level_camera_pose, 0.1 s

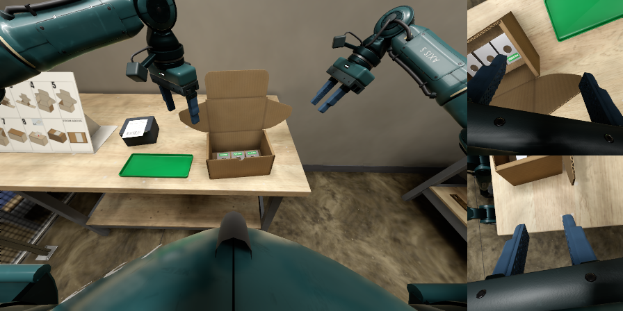R 263 242 442, -50 87 -7, -9 3 100, 40. L -138 228 374, -2 100 5, -81 -5 59, 85. Base. Head 0 47. Camera 467, 0 73 68, 100 0 0
R566560360450587493491503600040 L465557343498600505419495559085 B500500500 E500500

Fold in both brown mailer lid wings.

R560560364450587494491503600040 L462556349508600506443499582085 E500499
